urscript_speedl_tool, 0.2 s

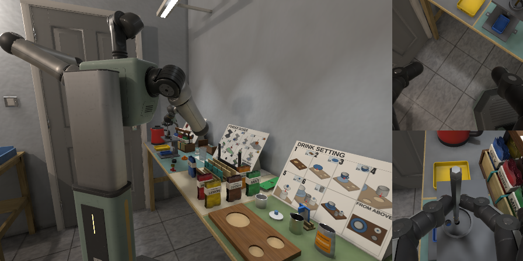R -230 238 1497, -28 59 76, 91 -8 40, 2, tips 0 -13 144, 23 79 145, 0 7 146, -23 79 145. L -615 45 1358, 36 77 53, 83 0 -56, 77, tips 0 48 145, 23 -102 129, 0 -46 146, -23 -102 129. Base. Camera 1296, 0 19 98, 100 1 0

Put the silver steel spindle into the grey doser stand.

speedl(in_tool([-0.012, 0.001, 0.013, 0.00, 0.00, 0.00]), a=5) # right
rq_move(255) # right
set_thumb([0.000, 0.000, 0.000]) # right
set_index([0.000, 0.000, 0.000]) # right
set_middle([0.000, 0.000, 0.000]) # right
set_ring([0.000, 0.000, 0.000]) # right
speedl(in_tool([0.000, 0.000, 0.000, 0.00, 0.00, 0.00]), a=5) # left
rq_move(98) # left
set_thumb([0.000, 0.000, 0.000]) # left
set_index([0.000, 0.000, 0.000]) # left
set_middle([0.000, 0.000, 0.000]) # left
set_ring([0.000, 0.000, 0.000]) # left
set_base([0.000, 0.000, 0.00])
